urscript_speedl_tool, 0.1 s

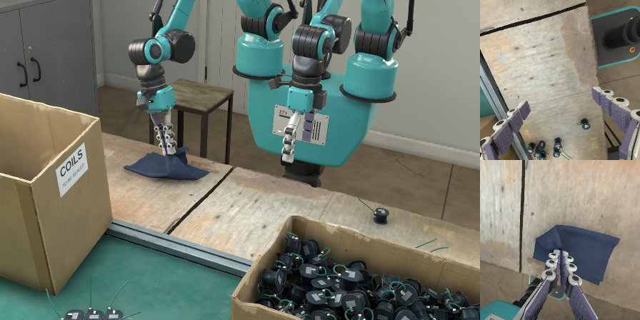R -147 650 1316, 24 96 -13, -85 27 46, 2. L 168 560 1160, 0 100 0, 43 0 90, 116. Camera 1480, 3 45 89, 100 -6 0

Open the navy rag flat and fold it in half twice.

speedl(in_tool([0.001, 0.119, 0.010, 0.24, 0.00, 0.01]), a=5) # right
rq_move(253) # right
speedl(in_tool([0.001, 0.000, 0.000, 0.00, 0.00, 0.00]), a=5) # left
rq_move(1) # left
